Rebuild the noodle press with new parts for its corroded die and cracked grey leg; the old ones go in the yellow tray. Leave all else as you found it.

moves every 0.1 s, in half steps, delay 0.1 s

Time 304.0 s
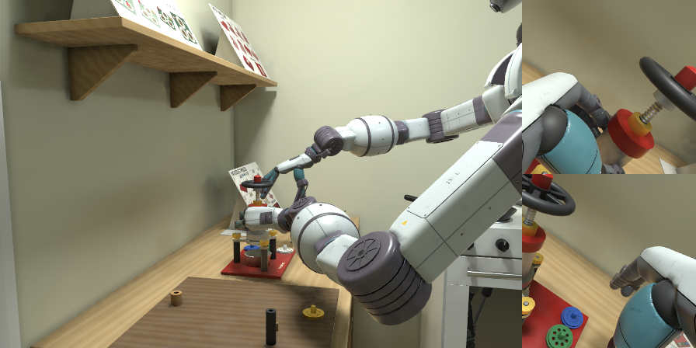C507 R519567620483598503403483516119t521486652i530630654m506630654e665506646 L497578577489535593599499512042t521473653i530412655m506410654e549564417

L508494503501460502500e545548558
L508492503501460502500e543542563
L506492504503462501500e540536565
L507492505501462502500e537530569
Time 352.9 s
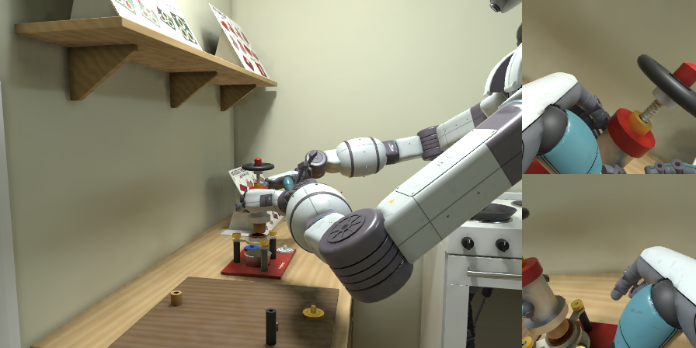C507 R509573609478567429403493524059t522503654i522611655m508555592e659521642 L497564578493534594600501507041t522475653i530414654m506413655e541554416

R488512490471500504500t500501499i500500499m500500501
R487512488470500502500i500497500
R489512488470500502500t500505500i500497500
R487510488472498503500t500508501i500490501m500500499
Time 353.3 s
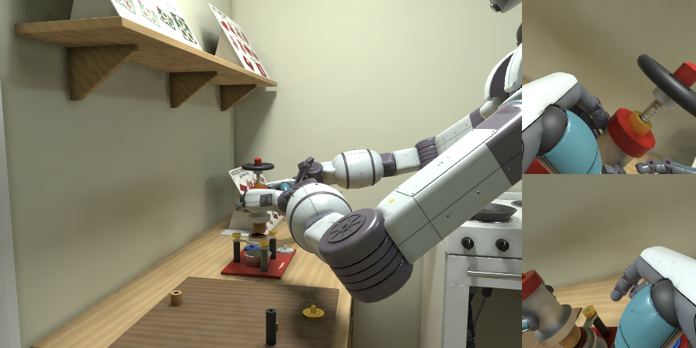C507 R506575606477548415403497525057t522505653i522609655m508554593e656534636 L497564578493534594600501507041t522475653i530414654m506413655e541554416

R489510488474498502500t500501500i500498500m501500500e482536478
R492508488479500502500t500502500i499500500m500499500
R494506492485500501500t500503500i500497500m500500499
R496504493489500501500t499500500i500501500m499500500
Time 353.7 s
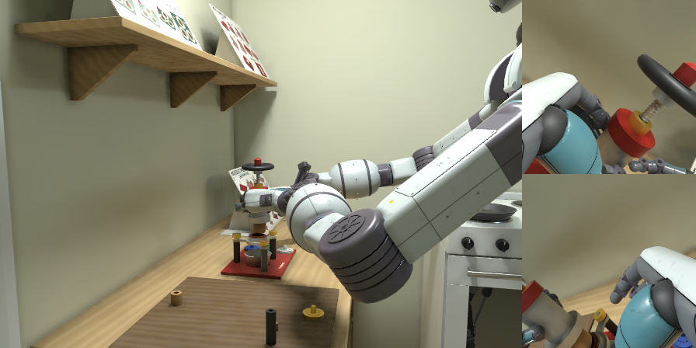C507 R504576604477534409403500524050t522509653i521605655m509554593e652541631 L497564578493534594600501507041t522475653i530414654m506413655e541554416

R498502496494500501500t499502500i500498500
Rt500500499i500503500m500500501
hold
Rt500499500
hold
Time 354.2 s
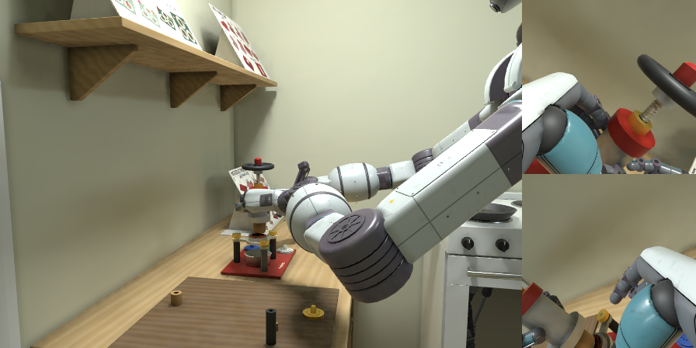C507 R503576603477531408403500524050t521509653i521606655m508554593e652542630 L497564578493534594600501507041t522475653i530414654m506413655e541554416

hold
R502498499
hold
R502498499
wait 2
R501500497t500501500
R501500493t500506500i500495500m500500499
R499502489t500501500i500500499m501500500
R498502487i500501500m501500500
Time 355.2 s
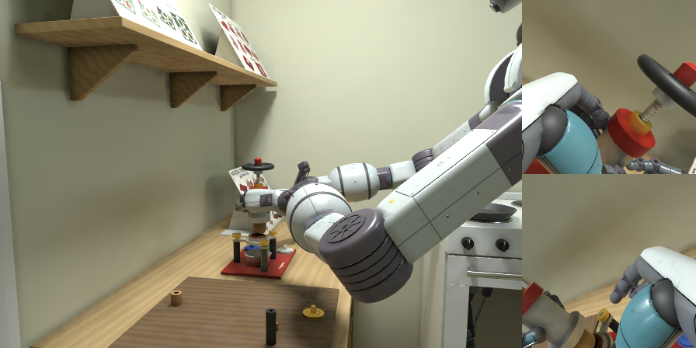C507 R503576603477531408403500524048t521511653i521605655m508554593e652542630 L497564578493534594600501507041t522475653i530414654m506413655e541554416

R498502487t500499500i500501500m500500501
R498502487m499500500
R499502489
R499502489
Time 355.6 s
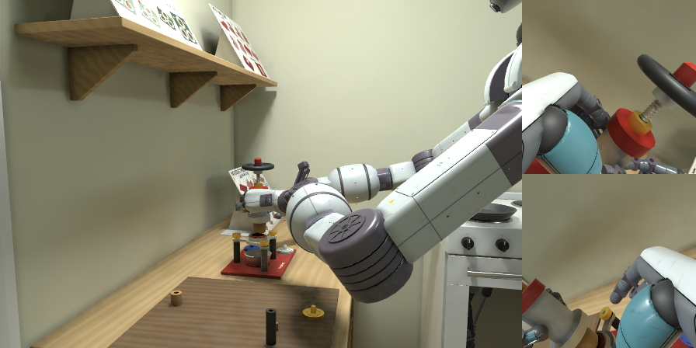C507 R503577600477531408403500524048t522511653i521605655m508554593e651543630 L497564578493534594600501507041t522475653i530414654m506413655e541554416

R499502489 Lt506455484
R500504487
R501504488t500501500i500499500
R499502489t500506500i500494500m500500498
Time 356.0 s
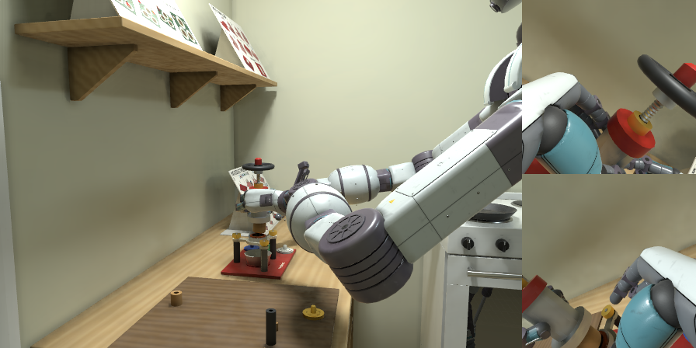C507 R502578598477531408403500524048t522511653i521605655m508554593e651544629 L497564578493534594600501507041t522475653i530414654m506413655e541554416

R497502490t500501500i500499500m501500500
R498502487t500499500m500500501
R498502487m500500501
R498502487
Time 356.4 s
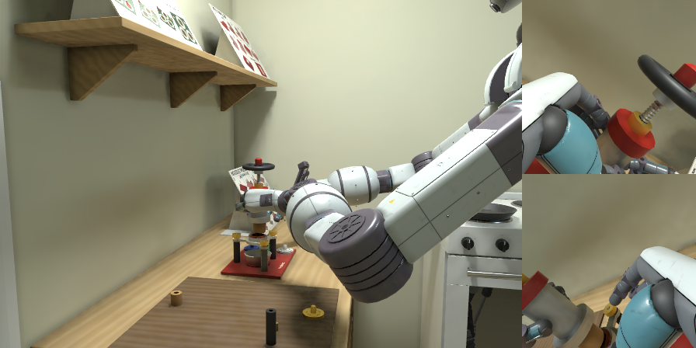C507 R502579595477531408403500524045t522513653i521603655m509554593e651545629 L497564578493534594600501507041t521475653i530414654m506413655e541554416

R498502487t499500500
R498502487t500501500
R499500489
R499502489e498496501
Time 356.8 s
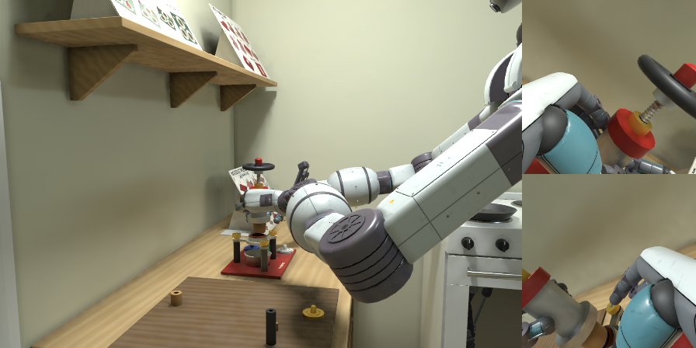C507 R501579593477531408403500524046t521513653i521603655m508554593e650546628 L497564578493534594600501507041t521475653i530414654m506413655e541554416

R499502489
R496502488
R498504487
R498504487
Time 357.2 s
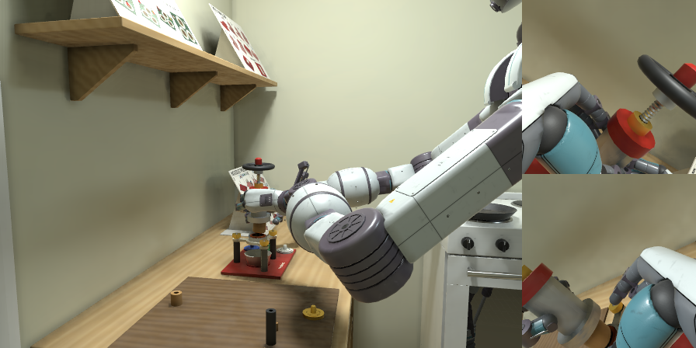C507 R501580591477531408403500524045t522513653i521603655m508554593e650545628 L497564578493534594600501507041t521475653i530414654m506413655e541554416

R499502489t500505500i500495500m500500499
R499502489t500501500i500499500m500501500
R499502489t500507500i501494500m500500499
R498502487t500498500i500501500m500500501
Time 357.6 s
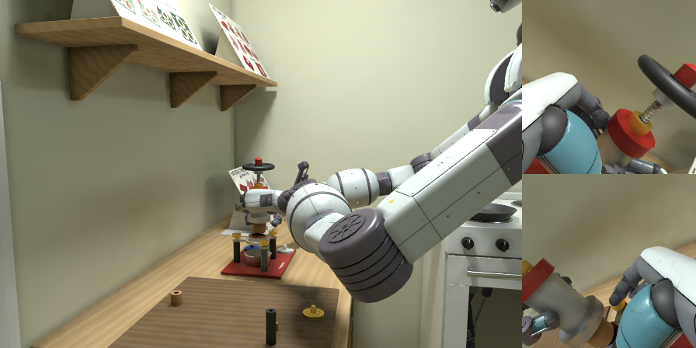C507 R500581589477531408403500524042t522515653i521601655m508555592e650546628 L497564578493534594600501507041t521475653i530414654m506413655e541554416

R498502487
R499502489
R499502489t500499500
R498502487
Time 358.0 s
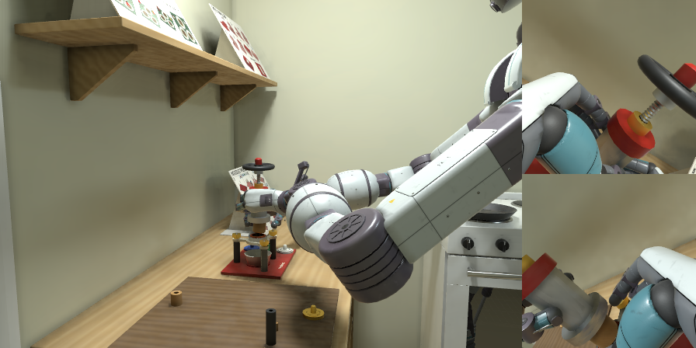C507 R499582586477531408403500524043t522514653i522601655m508554593e649547627 L497564578493534594600501507041t521475653i530414654m506413655e541554416

R498502487
R499502489
R499502489
R498502487
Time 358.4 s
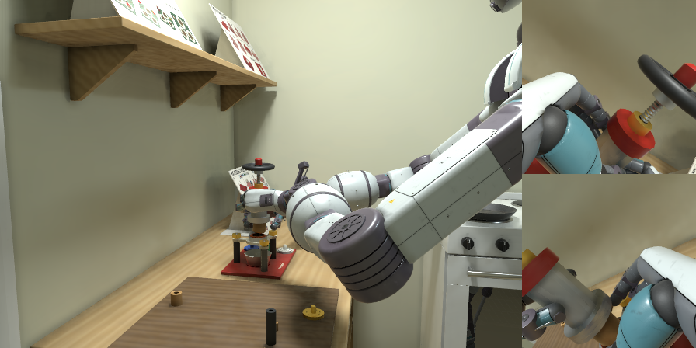C507 R499582584477531408403500524043t522514653i522601655m508555593e649548626 L497564578493534594600501507041t521475653i530414654m506413655e541554416

R499502489
R499500494
hold
hold
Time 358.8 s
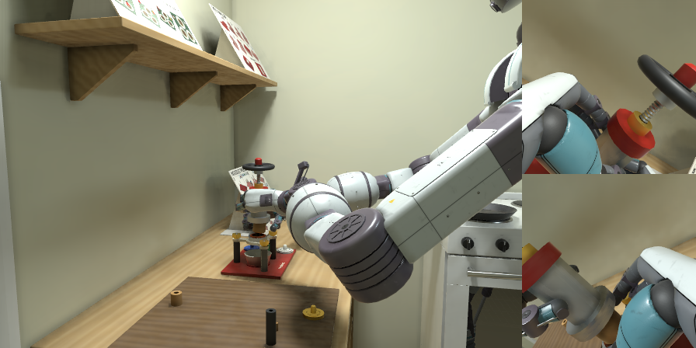C507 R498583582477531408403500524043t522514653i522601655m508555593e648548626 L497564578493534594600501507041t521475653i530414654m506413655e541554416

hold
Rt500503500i500497500
Rt500505500i500495500
Ri500495500
Rt500504500i500495500
Rt499500500i500499500
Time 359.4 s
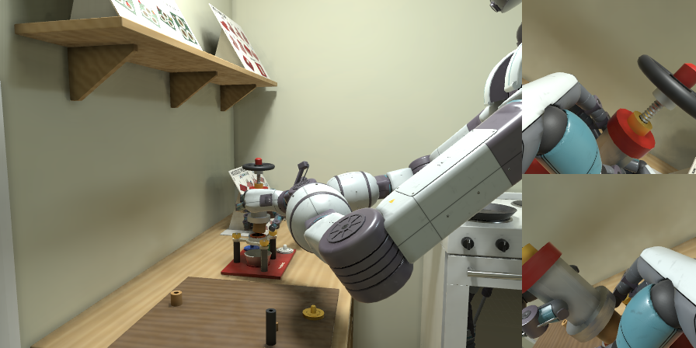C507 R498583582477531408403500524037t522518653i522597655m508554593e648548626 L497564578493534594600501507041t521475653i530414654m506413655e541554416

Rt500504499i500495499m500500498
Rt500501500i500499500m500500499
Rt500502500i500498500 Lt508455484
Rt500505500i500494500m500500498
Rt500502500i500498500m500500501
Rt500504500i500496500
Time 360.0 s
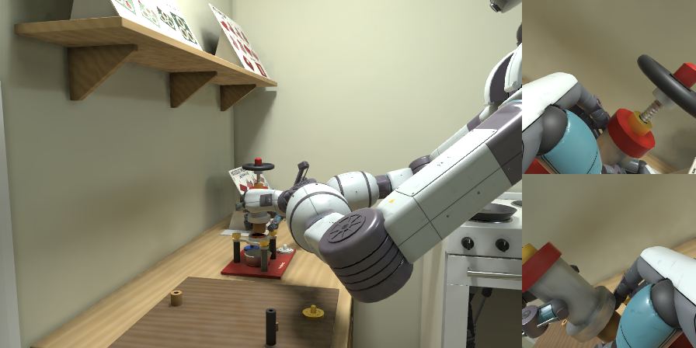C507 R498583582477531408403500524030t521522653i522592655m508554592e648548626 L497564578493534594600501507041t522475653i530414654m506413655e541554416

Rt500504500i501496500
hold
Rt500504500i500496500
Rt500504500i500496500
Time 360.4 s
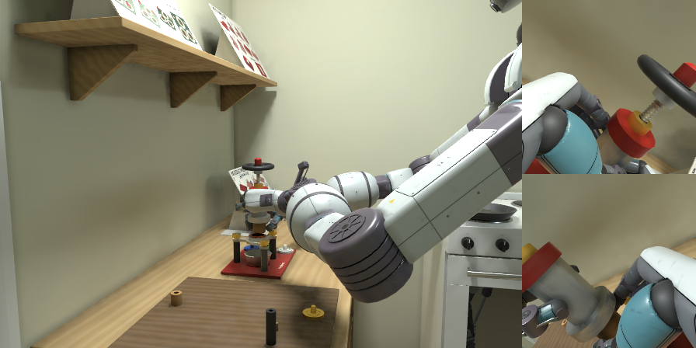C507 R498583582477531408403500524023t521527653i523587655m509554593e648548626 L497564578493534594600501507041t522475653i530414654m506413655e541554416

Rt499500500i499500500
Rt500504499i500496499m500500499
Rt500508498i501491498m500499496
Rt501511498i502489498
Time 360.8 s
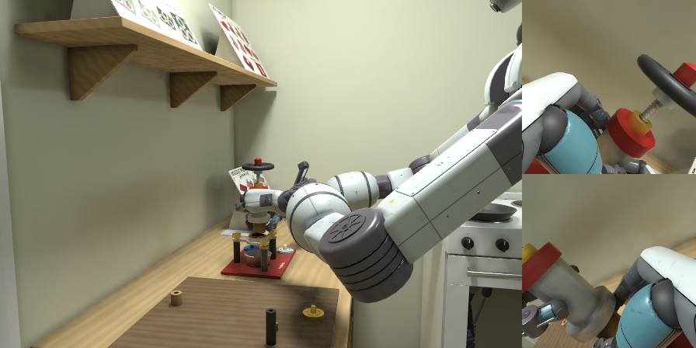C507 R498583582477531408403500524022t521528653i522586655m509554593e648548626 L497564578493534594600501507041t522475653i530414654m506413655e541554416

Rm500500496
Rt501511498i502489498m500500496
Rm500500496
Rt501511498i501490498m500500496 Lt507453482i499531489m500518494
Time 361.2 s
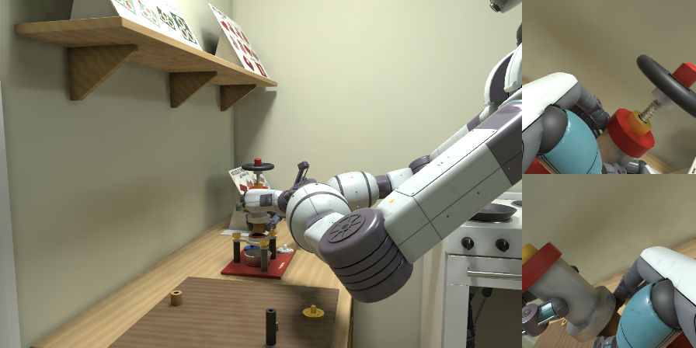C507 R498583582477531408403500524018t522531653i523583654m509554587e648548626 L497564578493534594600501507038t522473653i530415654m506414654e541554416

Rm500500496
Li500531490
Rm500500496
Rt500510498i501490498m500501497 Lt503454483i502532489m501517494
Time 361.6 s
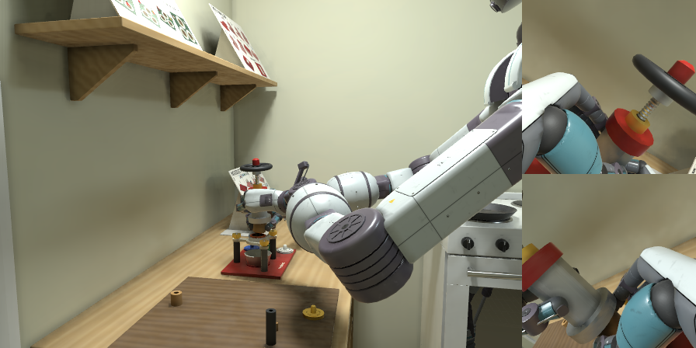C507 R498583582477531408403500524015t522532653i523582654m509554582e648548626 L497564577493534594600501507036t524472653i527416654m505416654e541554415

hold
Rt501510498m500502499 Lt504453482i502533488m501518493
Ri501490498m500501499 L502494499
L502492499
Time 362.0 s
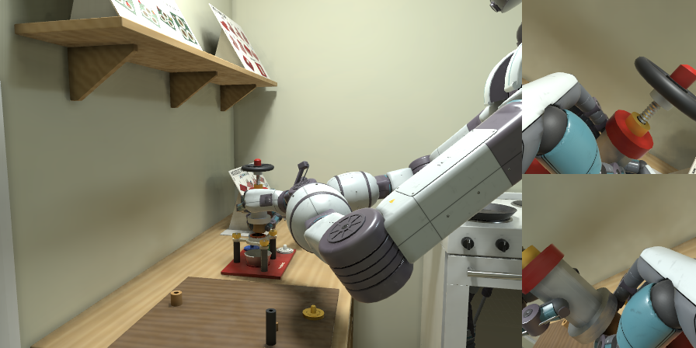C507 R498583582477531408403500524016t521533653i523582654m509556579e648548626 L497564578493534594600501507035t521472653i528417654m506416655e541554416

L500488500
L500484500
L502482499
L502484499t508452482i500531488
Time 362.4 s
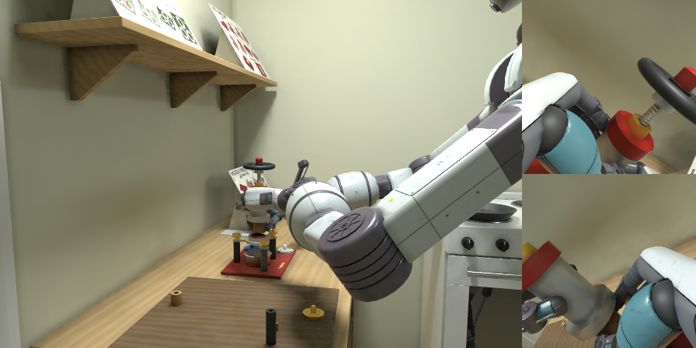C507 R498583582477531408403500524016t521533653i523582655m509556579e648548626 L497562578493534594600501507035t520472653i529417655m506416655e540553416

L502484499
L500484500
L499484498
L501484497t509452482e490486498
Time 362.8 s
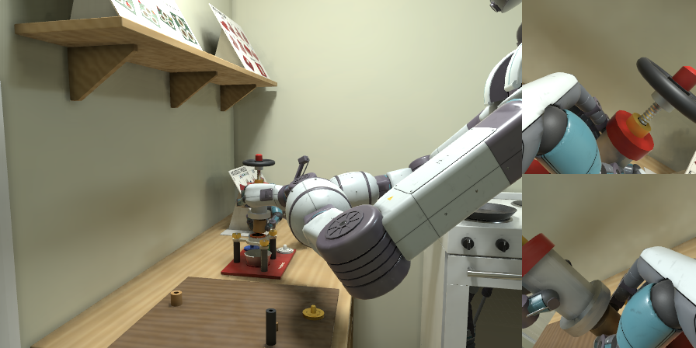C507 R498583582477531408403500524016t521533653i523582655m509556579e648548626 L497560578493534594600501507035t521472653i528417654m506417655e540552416

L502484499
L502484499
L502486499
L501484497
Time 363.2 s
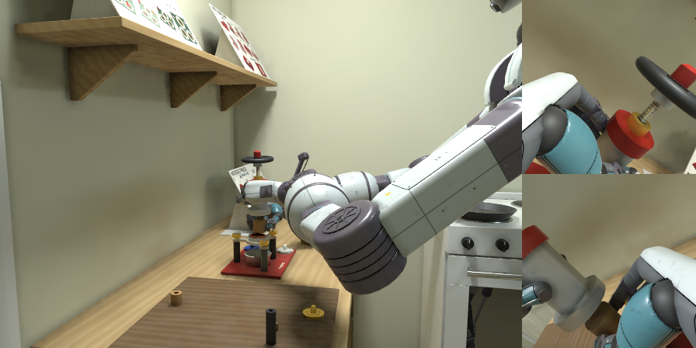C507 R498583582477531408403500524016t521533653i523582655m509556579e648548626 L497558578493534594600501507035t522472653i528417654m506417654e538550416

L501484497
L500484500
L500484500
L502484499
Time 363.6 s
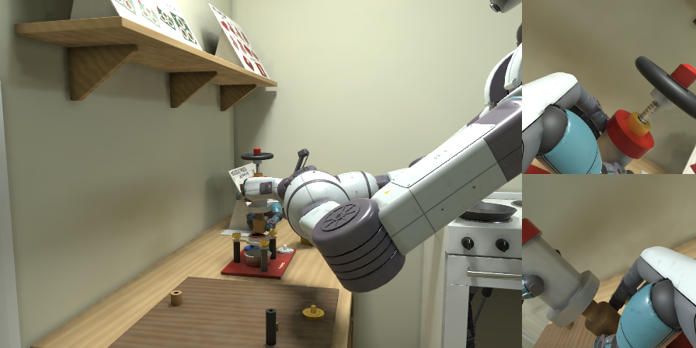C507 R498583582477531408403500524016t521533653i523582655m509556579e648548626 L497555578493534594600501507035t522472653i528417654m506417654e538549416

L503484496
L501484497
L501484497
L502484499t509452482m500518494
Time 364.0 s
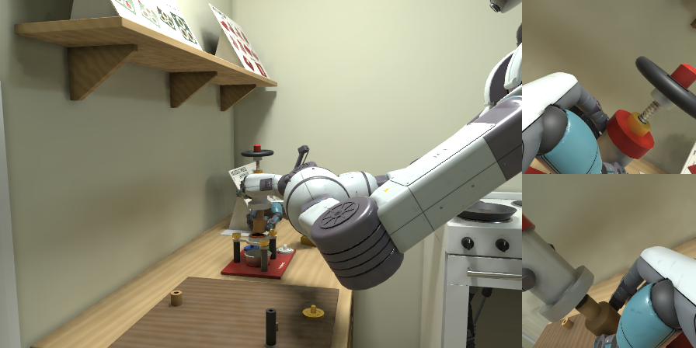C507 R498583582477531408403500524016t521533653i523582655m509556579e648548626 L497553578493534594600501507035t522472653i528417654m506417654e537548416

L502486499e491486500
L502484499e491486500
L502486499
L502488499
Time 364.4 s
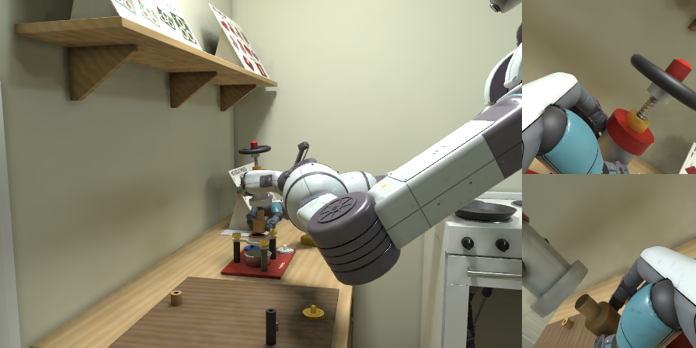C507 R498583582477531408403500524016t521533653i523582655m509556579e648548626 L497551578493534594600501507034t526473653i527417654m505419655e536547416

L501488497t503451482m502515494
L501490497
hold
hold
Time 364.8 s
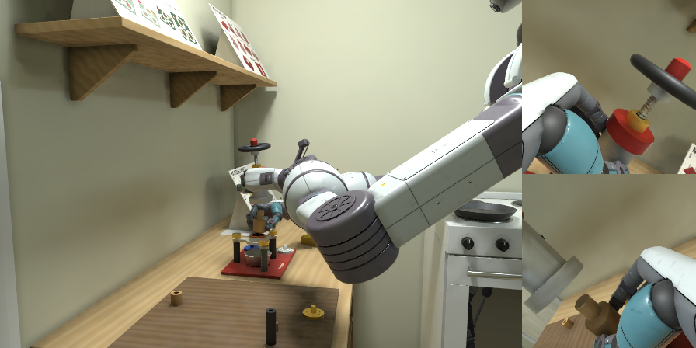C507 R498583582477531408403500524016t521533653i523582655m509556579e648548626 L497549578493534594600501507034t526473653i528417654m506419655e535546416

hold
L493496486498498501500t503454483i501530490m500515494
L484498472496496502500t502459486i501526491m500513494
R501500497 L473500456497494504500t501462488i502524492m500512495e500490464
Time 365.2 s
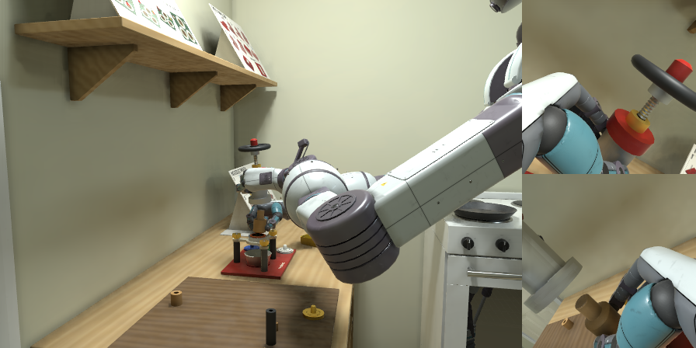C507 R498583582477531408403500524016t521533653i523582655m509556579e648548626 L496549575491535593600501509035t526473653i527417655m505419655e536546414

L469502444497492504500t501465490i502523493m501511496e501488457
L465500439496492505500t502466490i501522493e501488454
L466500443496492505500t503467491i501521494m501511496e503488458
L466502446496492505500t504468491i501520494e505490461
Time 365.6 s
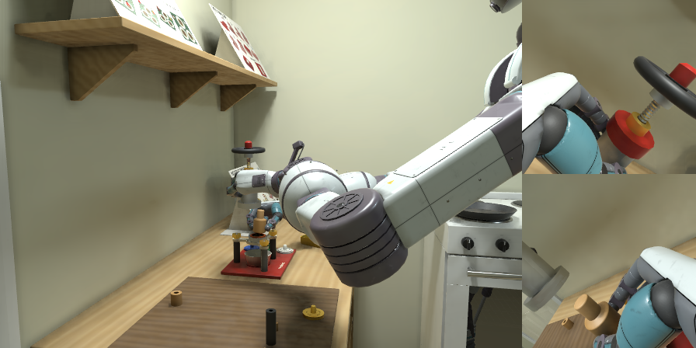C507 R498583582477531408403500524016t522533653i523582655m509556579e648548626 L489550565486537592599504513036t523473653i528417655m506418655e536544407

L468504447496492505500e506490463
L468508447494490505500t504469492i500518495e505492466
L471510452494490505500m500511496e507496470
L473518456496492505500t505469492e510502475
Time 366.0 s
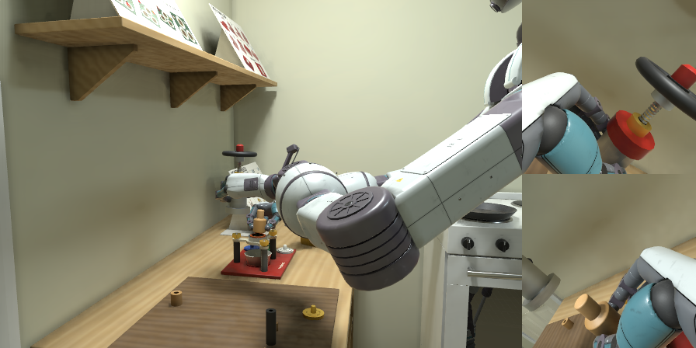C507 R498583582477531408403500524016t522533653i523582655m509556579e648548626 L481553552478541588597509520036t522474654i529417655m506418655e537542397

L476526461497492504500e511506478
L476534461499492503500e514510479
L479536464500492500500e516514483
L481542467500492500500e518518486
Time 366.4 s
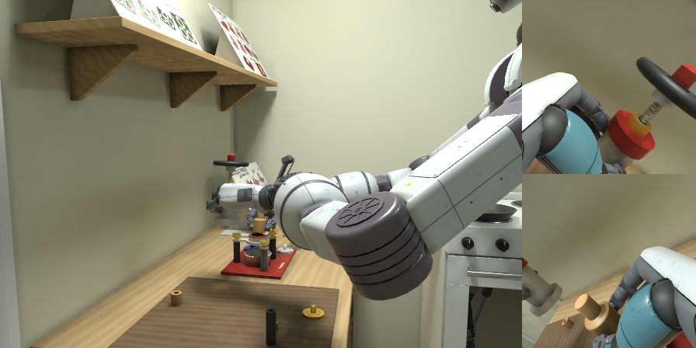C507 R498583582477531408403500524016t522533653i523582655m509556579e648548626 L475561544472542586596511526036t523474654i529417655m506418655e541544393

L483546471500492500500e518520491
L485552474500492500500e518522495
L485556476500492500500e519526497
L486560478500492500500e519528502
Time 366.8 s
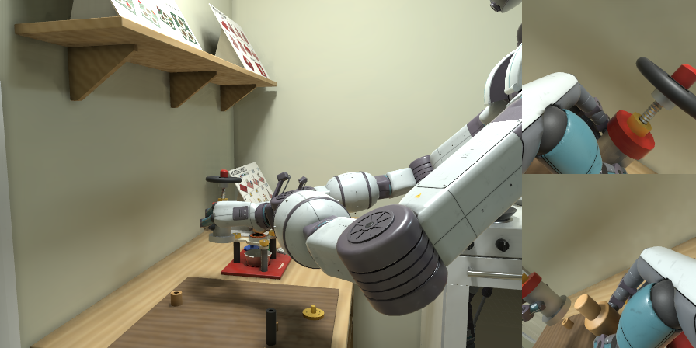C507 R498583582477531408403500524016t522533653i523582655m509556579e648548626 L471572538467542585594511531036t523474654i529417655m506418655e544549391

L487560480500492500500e520528503
L489558479500492500500e520528503
L490554476501492502500e529538503
L491548478503492501500t506470492e536546504
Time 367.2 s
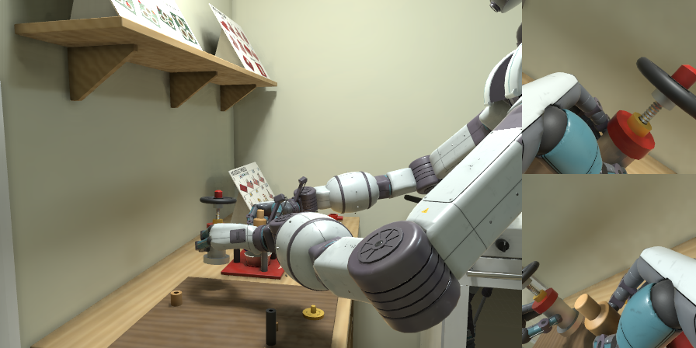C507 R498583582477531408403500524016t522532653i523581655m509556579e648548626 L468585534463542583593512536036t523474654i529417655m506418655e549556391

L493540481502492499500e530538507
L496528488
L497516495
L499506498500498500500
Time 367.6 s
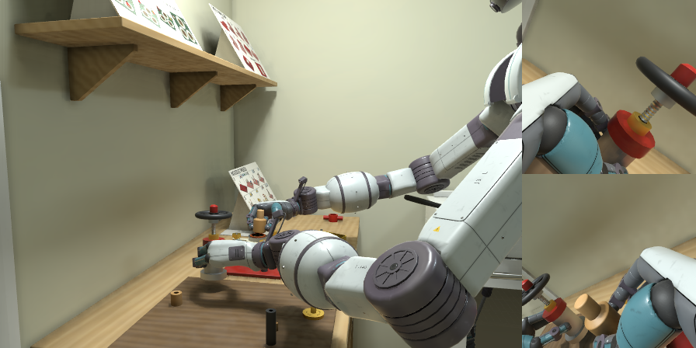C507 R498583582477531408403500524016t522532653i523582655m509556579e648548626 L467592531460542582591511539036t524474654i529417655m506418655e554561392

hold
hold
hold
L501498497
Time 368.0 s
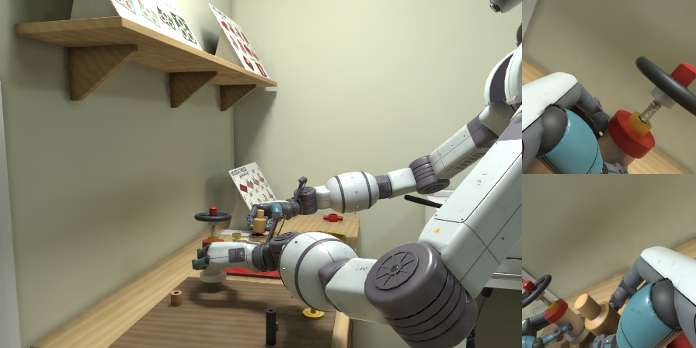C507 R498583582477531408403500524016t522532653i523582655m509556579e648548626 L467593531459542581591511540036t524474654i529417655m506418655e554562393

L501502497503500501500e512512501
L501504497504500500500e520520503
L501504497e521522505
L499502498504500500500e518520504
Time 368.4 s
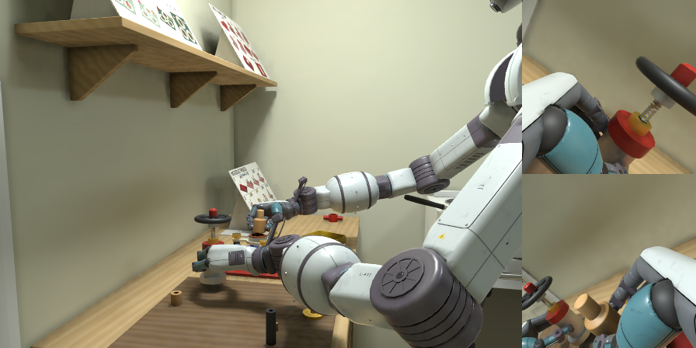C507 R498583582477531408403500524016t522532653i523582655m509556579e648548626 L466594531459541582591510540036t524474654i529417655m506418655e557565393

L502504499504500500500e521522505
L503504501504500500500e521522505
L502500499504500500500e521520505
L501506497504500500500e522522507
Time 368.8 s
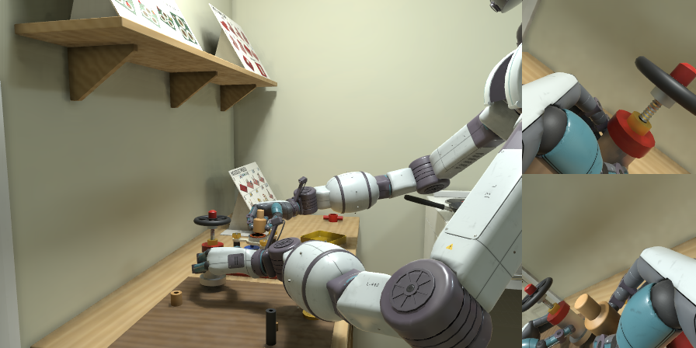C507 R498583582477531408403500524016t522532653i523582655m509556579e648548626 L466596531460539583591509540036t524474654i529417655m506418655e560568394

L501504497506500499500e522522507
L502506499e522522509
L502504499504498500500e521520510
L502504499e517516507
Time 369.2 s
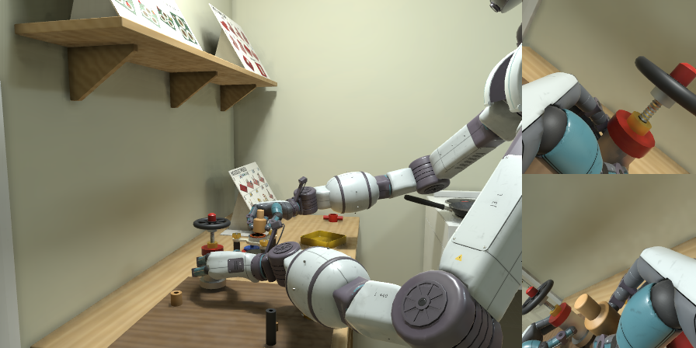C507 R498583582477531408403500524016t522532653i523582655m509556579e648548626 L466598531460537584591507540036t524474654i529417655m506418655e565573395

Rt499510498i502489497 L502506499502500499500e512510505
L500506500e506506504
L500508500e504504503
L501508497e504504503
